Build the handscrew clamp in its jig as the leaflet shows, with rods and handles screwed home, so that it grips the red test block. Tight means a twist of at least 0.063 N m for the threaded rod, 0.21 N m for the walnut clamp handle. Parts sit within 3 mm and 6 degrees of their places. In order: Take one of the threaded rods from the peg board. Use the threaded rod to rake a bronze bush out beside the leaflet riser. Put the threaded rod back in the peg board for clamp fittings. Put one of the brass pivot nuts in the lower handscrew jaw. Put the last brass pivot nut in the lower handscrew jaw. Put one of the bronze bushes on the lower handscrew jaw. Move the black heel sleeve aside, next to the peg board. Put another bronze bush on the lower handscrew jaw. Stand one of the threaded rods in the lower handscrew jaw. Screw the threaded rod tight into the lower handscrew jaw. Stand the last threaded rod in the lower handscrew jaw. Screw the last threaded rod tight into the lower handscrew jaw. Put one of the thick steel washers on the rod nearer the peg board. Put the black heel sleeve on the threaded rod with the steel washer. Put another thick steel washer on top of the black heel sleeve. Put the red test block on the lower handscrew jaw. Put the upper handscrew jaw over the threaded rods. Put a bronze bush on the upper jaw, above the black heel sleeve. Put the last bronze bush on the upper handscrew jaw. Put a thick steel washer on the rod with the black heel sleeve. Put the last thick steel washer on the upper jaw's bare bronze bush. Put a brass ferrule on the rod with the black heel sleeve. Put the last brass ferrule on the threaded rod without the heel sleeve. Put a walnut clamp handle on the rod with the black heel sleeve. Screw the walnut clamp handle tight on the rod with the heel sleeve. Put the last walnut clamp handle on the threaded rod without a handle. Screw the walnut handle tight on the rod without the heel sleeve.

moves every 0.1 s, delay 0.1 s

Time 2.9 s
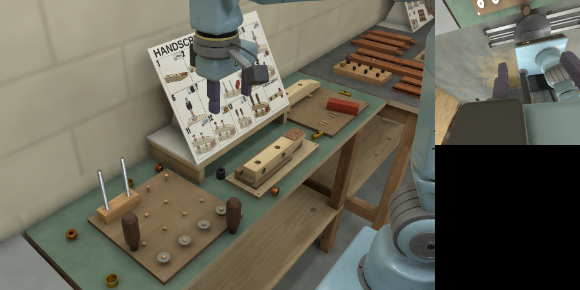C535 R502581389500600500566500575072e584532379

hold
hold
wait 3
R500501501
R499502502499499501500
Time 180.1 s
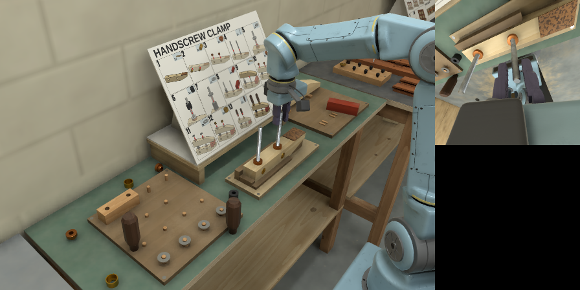C535 R543634466500600500572500569020e604566413

R504500499500453500500
R504500500500453500500e505499501
R504500501500453500500
R504500502500453500500
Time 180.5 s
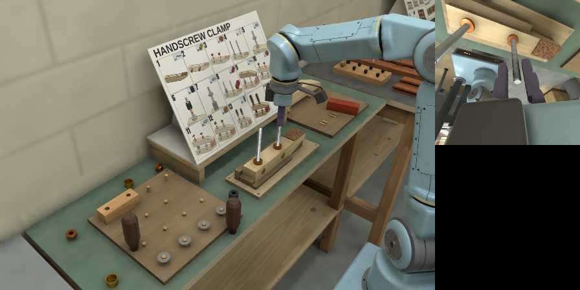C535 R545634465500600500499500600020e605565413

R503500501500453500500
R503500502499453500500
R503500503499453500500
R502500503500452500500
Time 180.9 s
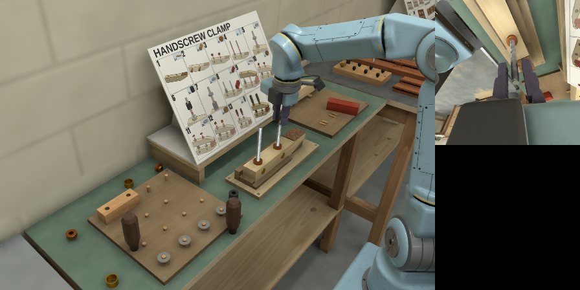C535 R546634466500600500440500580020e606565413

R501500503500451500500e505501507
R501501504500451500500
R500500505499456500497
R497500502499473500500
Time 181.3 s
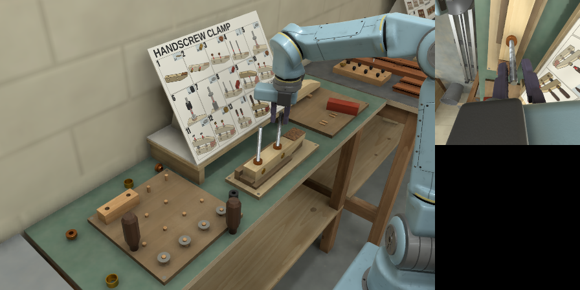C535 R547634468500600500402500519020e608566416

R496500501500491500482
hold
hold
hold
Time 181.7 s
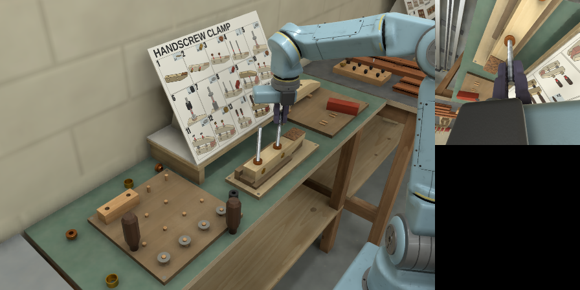C535 R546634468500600500400500494009e608566418

R499500499500506500500
R500500498500525500500
R500500497500543500500
R500500497500549500500
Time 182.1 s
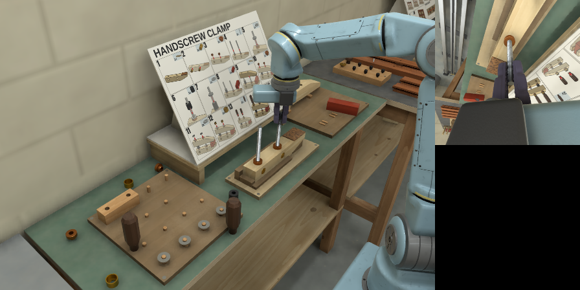C535 R546634468500600500401500511008e608566417

R499500497500550500500
R499500497500550500500
R499500497500550500500
R498500498500551500500
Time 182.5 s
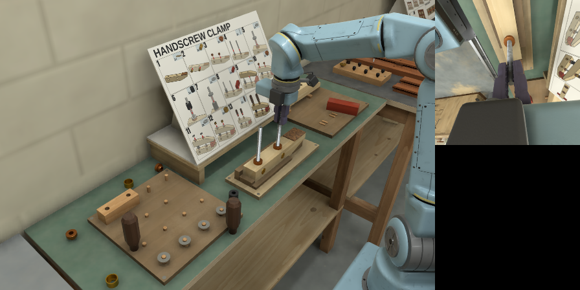C535 R546634467500600500434499575008e606565414

R498500498499550499500
R497500498499549499500
R498500498500549499500
R497500498500549499500
